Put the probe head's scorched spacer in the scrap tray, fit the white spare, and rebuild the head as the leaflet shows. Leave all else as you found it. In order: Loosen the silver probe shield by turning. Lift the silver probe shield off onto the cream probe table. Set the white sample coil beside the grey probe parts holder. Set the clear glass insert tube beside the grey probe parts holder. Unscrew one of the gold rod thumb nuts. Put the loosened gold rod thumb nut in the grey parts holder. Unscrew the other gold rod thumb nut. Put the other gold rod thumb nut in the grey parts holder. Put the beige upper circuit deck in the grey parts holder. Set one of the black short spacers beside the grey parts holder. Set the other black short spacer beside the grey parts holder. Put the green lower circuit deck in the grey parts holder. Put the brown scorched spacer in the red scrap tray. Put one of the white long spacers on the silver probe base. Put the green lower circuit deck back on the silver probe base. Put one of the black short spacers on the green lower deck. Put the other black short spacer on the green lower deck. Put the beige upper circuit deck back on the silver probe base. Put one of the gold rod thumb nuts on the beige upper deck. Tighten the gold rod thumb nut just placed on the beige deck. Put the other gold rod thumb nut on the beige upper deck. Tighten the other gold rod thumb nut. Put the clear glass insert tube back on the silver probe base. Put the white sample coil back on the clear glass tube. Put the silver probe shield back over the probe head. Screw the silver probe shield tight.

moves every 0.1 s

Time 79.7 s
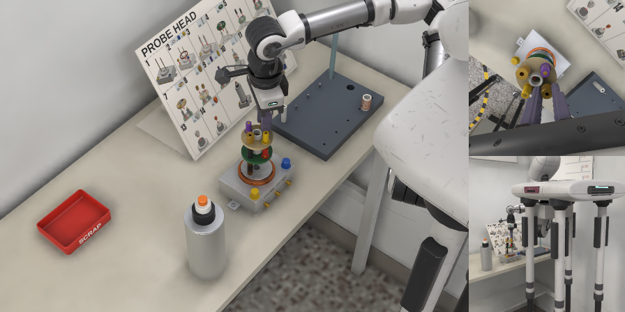C549 R512771506500600500475500597017e600708526

R500501500500453500500
R500500500500443500500
R499500500500443500500
R499500500500443500500
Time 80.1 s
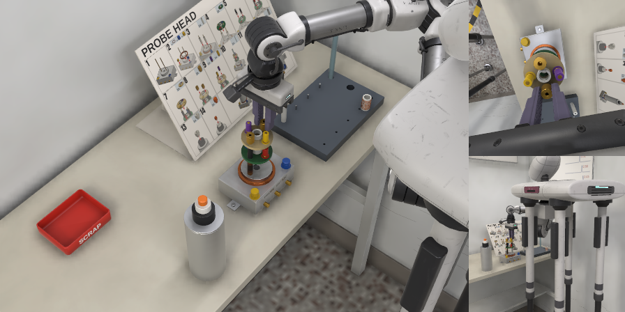C549 R512771506500600500416500554017e599717529

R499500500500443500500
R499500500500443500500
R499500500500443500500
R499500500500442500500
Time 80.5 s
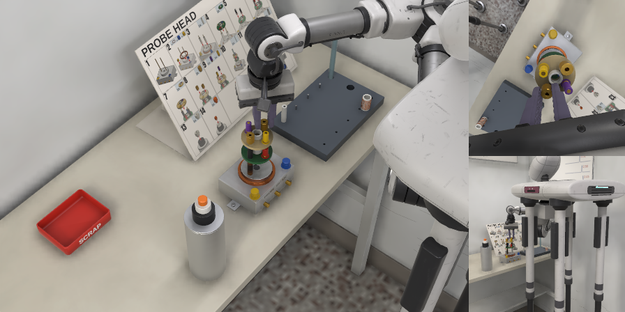C549 R512771506500600501404500473017e598724531

R499500500499442500500e499501500
R499500500499443500500
R499500500500443500500
R499497500500443500500
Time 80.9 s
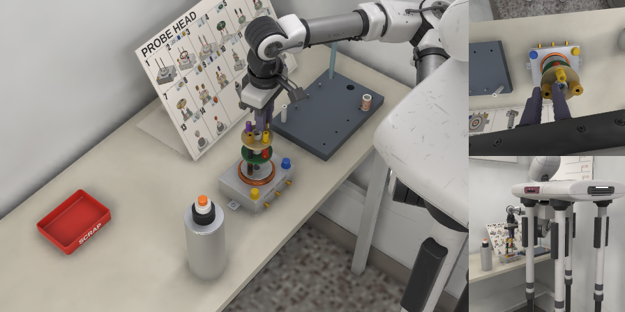C549 R512771506500600500457500410017e597728532

R500495500500447500500
R500497500500466501500
R500499500500487500500
hold
